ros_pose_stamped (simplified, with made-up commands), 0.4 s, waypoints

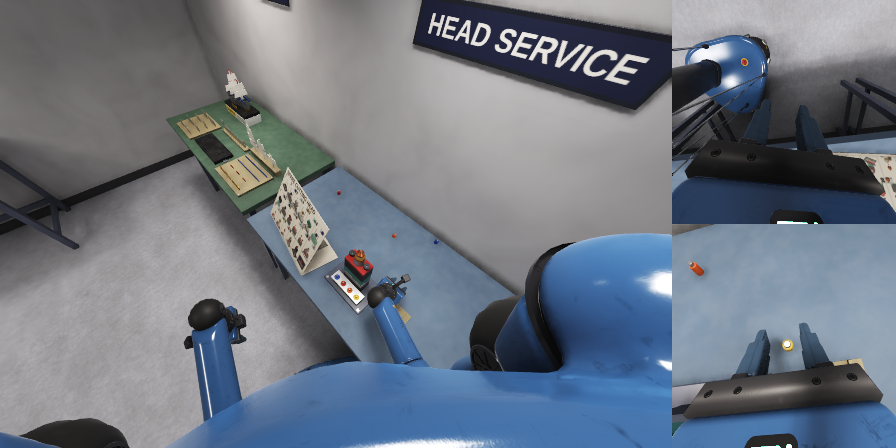R 380 -354 843, 33 -63 -71, -89 -46 0, 43. L 321 250 950, 0 -1 -100, 99 14 0, 36. Base. Camera 101 -18 1745, 58 -14 -80, -24 -97 0
right_pose: {position: {x: 0.3796, y: -0.3539, z: 0.8433}, orientation: {x: 0.788, y: -0.481, z: 0.329, w: 0.198}}
right_gripper: {position: 0.0432}
left_pose: {position: {x: 0.3212, y: 0.2498, z: 0.9498}, orientation: {x: 0.657, y: 0.754, z: -0.003, w: 0.005}}
left_gripper: {position: 0.0365}
base: {forward: 0.0000, left: 0.0000, turn_left: 0.000}

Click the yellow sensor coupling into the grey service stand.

right_pose: {position: {x: 0.3797, y: -0.3558, z: 0.8120}, orientation: {x: 0.790, y: -0.480, z: 0.325, w: 0.199}}
left_pose: {position: {x: 0.3217, y: 0.2498, z: 0.9497}, orientation: {x: 0.657, y: 0.754, z: -0.003, w: 0.005}}
base: {forward: 0.0000, left: -0.0001, turn_left: 0.000}
